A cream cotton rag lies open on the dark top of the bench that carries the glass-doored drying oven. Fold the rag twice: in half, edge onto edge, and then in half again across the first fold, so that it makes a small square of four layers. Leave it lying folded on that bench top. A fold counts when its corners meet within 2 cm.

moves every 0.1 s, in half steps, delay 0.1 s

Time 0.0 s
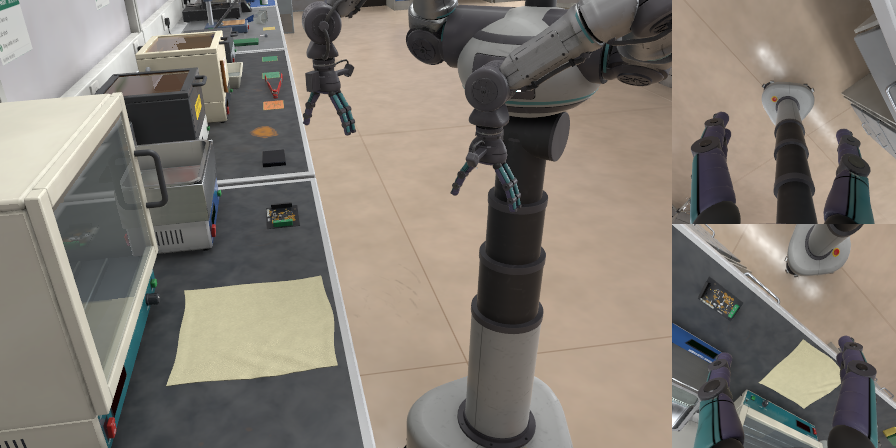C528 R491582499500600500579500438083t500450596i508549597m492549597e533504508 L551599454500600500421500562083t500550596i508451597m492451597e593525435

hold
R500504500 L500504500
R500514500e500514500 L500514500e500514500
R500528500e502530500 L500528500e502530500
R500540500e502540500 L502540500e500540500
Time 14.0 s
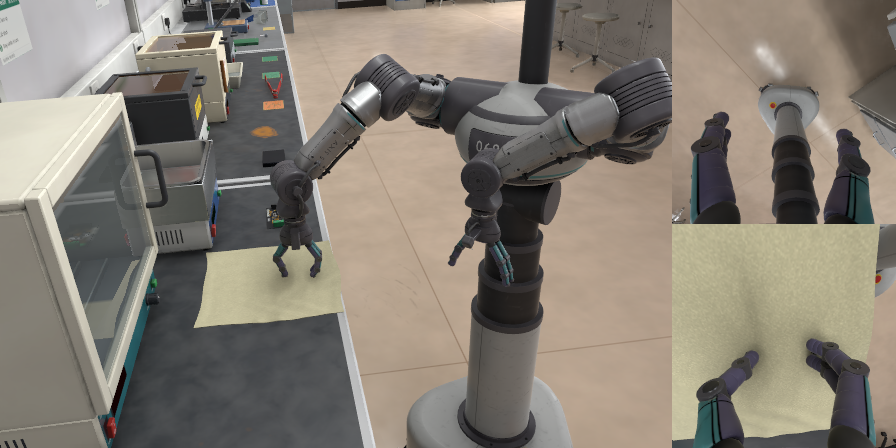C528 R476640472500600500600500505038t500473596i508523596m492523596e517564490 L551632454500600500421500562083t500550596i508451597m492451597e593559435

R498466500498500500500m500504500
R464458496496504500500i500501500m500501500
R435464491492508499500i500499500m500499500
R417478487490508499500
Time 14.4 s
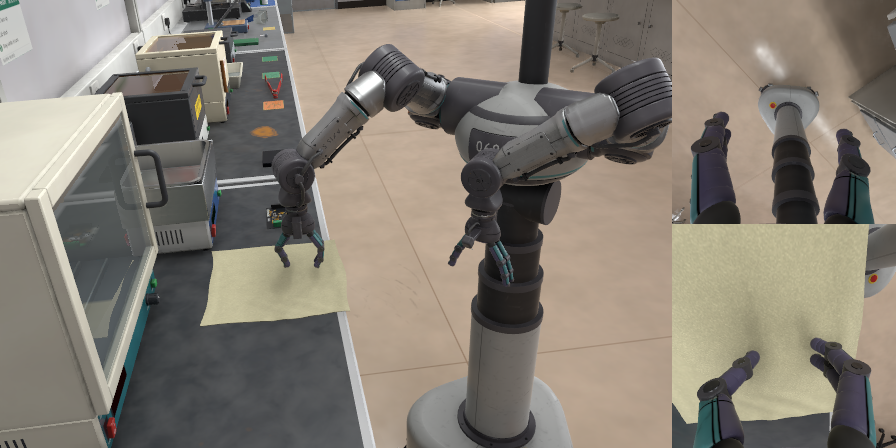C528 R474634472500600499600500504041t500474596i508527597m492527597e517561491 L551632454500600500421500562083t500550596i508451597m492451597e593559435

R415486489490510499500
R432490493494508499500
R454492495496504500500
R476496498
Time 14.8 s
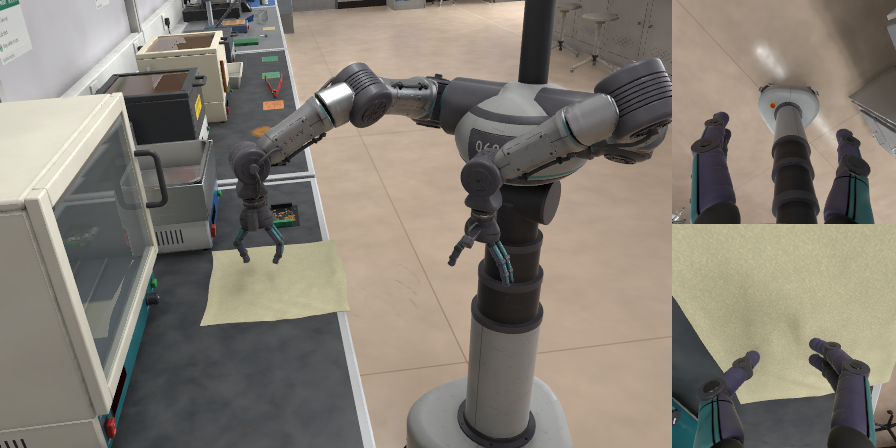C528 R458631469501600493600499497040t500474596i508526597m492526597e505570496 L551632454500600500421500562083t500550596i508451597m492451597e593559435

R492498499498502500500
hold
hold
R492518499498496498500
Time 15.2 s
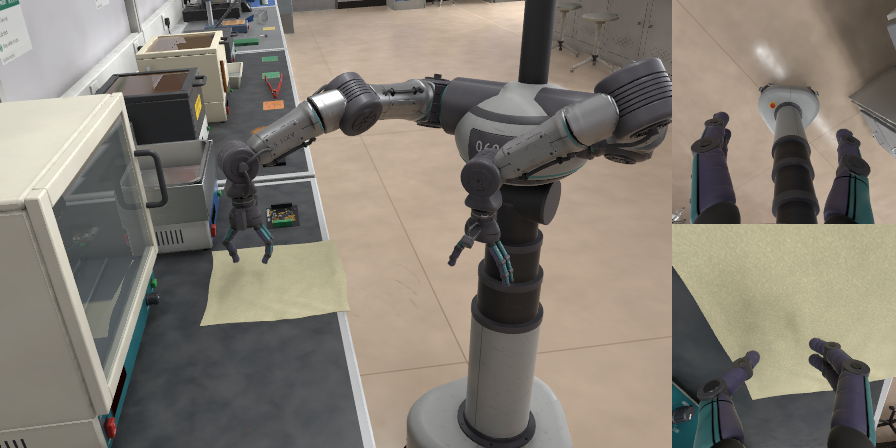C528 R455630469501600491600499496040t500474596i508526597m492526597e502573498 L551632454500600500421500562083t500550596i508451597m492451597e593559435

R486534499496494498500
R486536499494494497500
R492530499
R498528502
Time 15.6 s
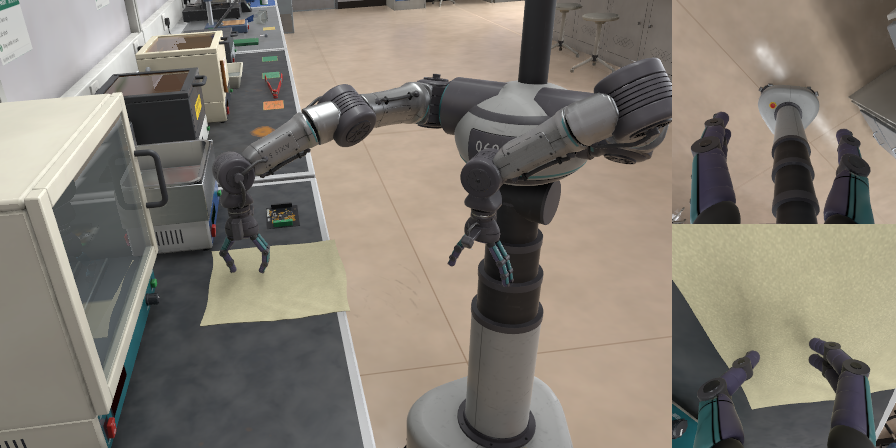C528 R452636469503599489600497499040t500474596i508526597m492526597e498580500 L551632454500600500421500562083t500550596i508451597m492451597e593559435

R500524500
R500512500
R500504500
hold
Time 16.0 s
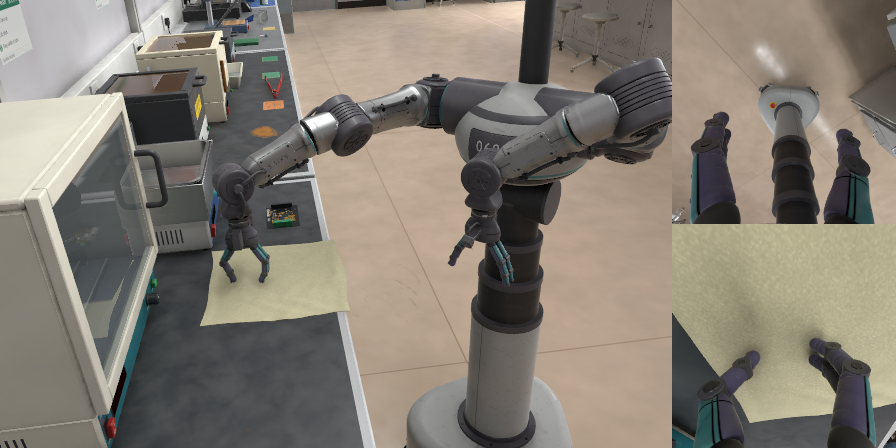C528 R452640469503599488600497500040t500474596i508526597m492526597e497584500 L551632454500600500421500562083t500550596i508451597m492451597e593558435

Rt500499500i500499499
Rt500501500i500498499m500498499
Rt500505500i500495500m500495500
Rm500495500
Ri500495500m500495500
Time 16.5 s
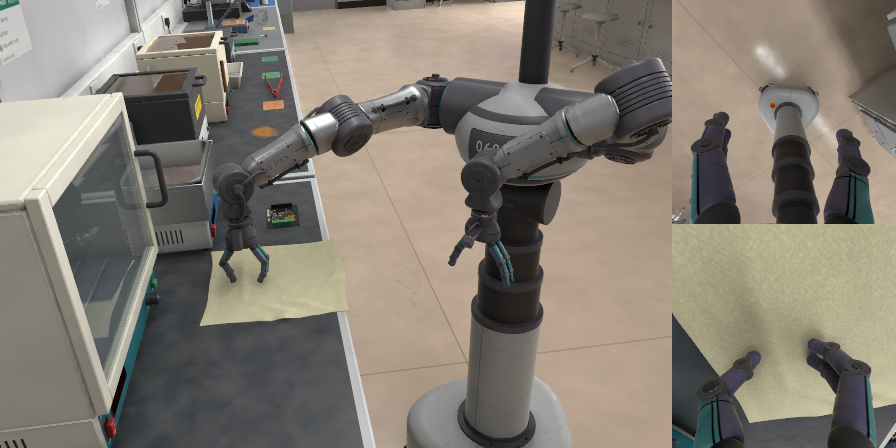C528 R452640469503599488600497499036t500476596i508524596m492523597e497584500 L551632454500600500421500562083t500550596i508451597m492451597e593559435

Rt500504500i500495500m500495500
Rt500505500i500495500m500495500
Ri500495500m500495500
Rt500504500i500495500m500495500
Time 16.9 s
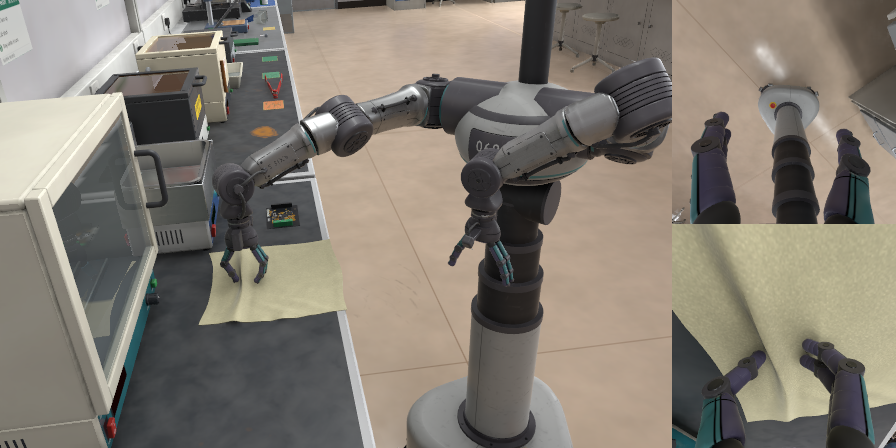C528 R452640469503599488600497500027t500480596i508520596m492517597e497584500 L551632454500600500421500562083t500550596i508451597m492451597e593559435

Rt500504500i500495500m500495500
Rt500504501m500495500
Rt500504501i500496501m500495500
Rt500504501i500496501m500494500
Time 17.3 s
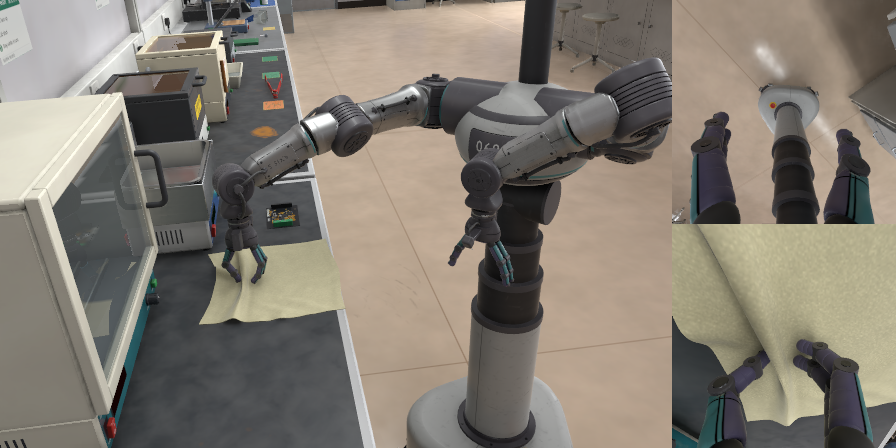C528 R452640469503599488600497500016t500485596i508515597m492511597e497584500 L551632454500600500421500562083t500550596i508451597m492451597e593559435

Rt500505500i500495500m500494500
Rt500505500i500494500m500494500
Rt500505500i500495500m500494500
Rt500505500i500495500m500494500
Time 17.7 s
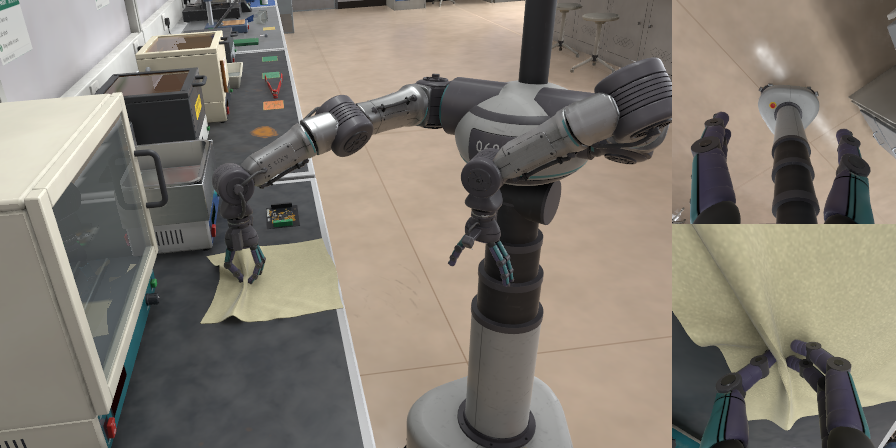C528 R452640469503599488600497500006t500490596i508510597m492505597e497584500 L551632454500600500421500562083t500550596i508451597m492451597e593559435

Rt500505500i500495500m500494499
Rt500505500i500496500m500494499
Rt500505500i500496500
Rt500500499i500496501
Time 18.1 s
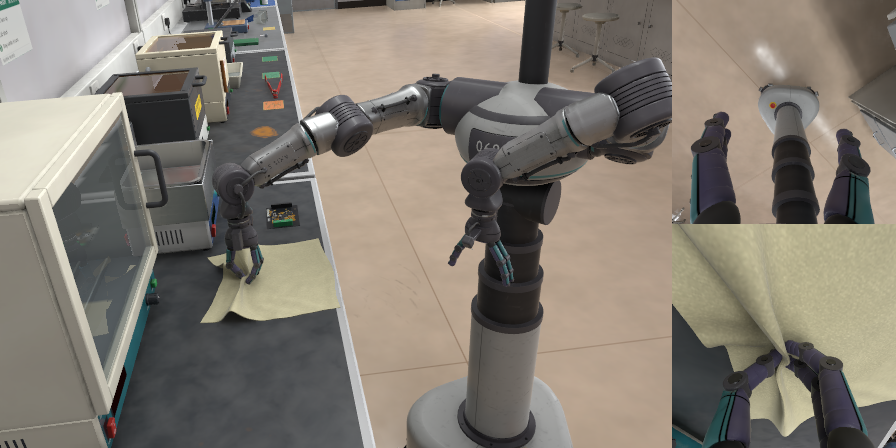C528 R452640469503599488600497500000t500494597i508505597m492502598e497584500 L551632454500600500421500562083t500550596i508451597m492451597e593559435

Rt500500499i500495500
Ri500494499
Ri500497499
Rt500508497i500496498m500492496
Rt500513493i500492495m500488493
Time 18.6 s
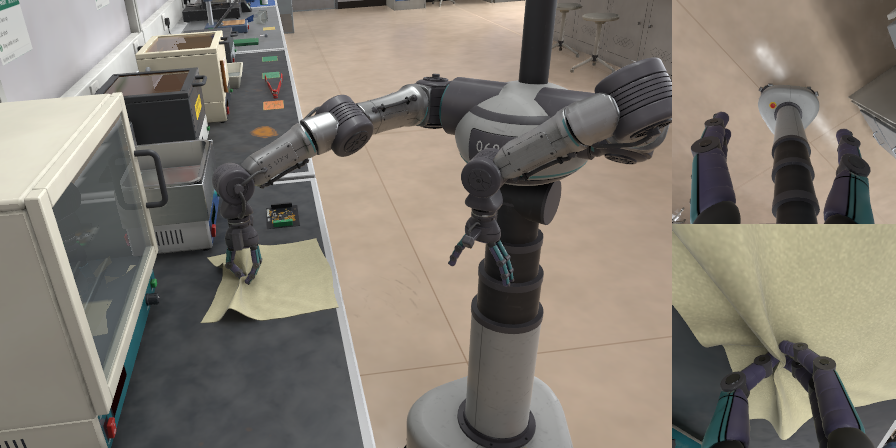C528 R452640469503599488600497500000t500492596i508502597m492500598e497584500 L551632454500600500421500562083t500550596i508451597m492451597e593559435

Rt500517491i500489494m500486491
Rm500486492
R500504502t500516492
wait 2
R506486501501498508500t500515492i500490495m500487492
R514470501504496519500t500513493i500491495m500488493
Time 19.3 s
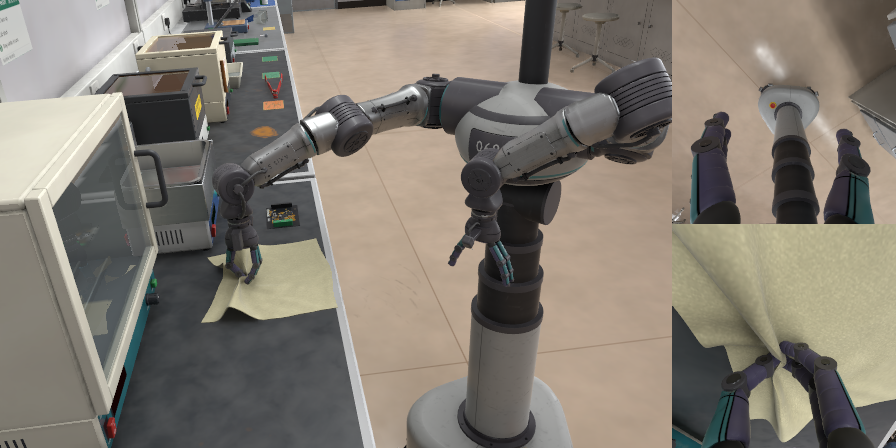C528 R452640469503599488600497500000t500493596i508502596m492500598e497584500 L551632454500600500421500562083t500550596i508451597m492451597e593559435

R520462502506496525500t500512494i500492496m500489494
R524462502505496527500t500511494
R528472503505494531500t500511495i500493497
R532480503505494533500m500490495
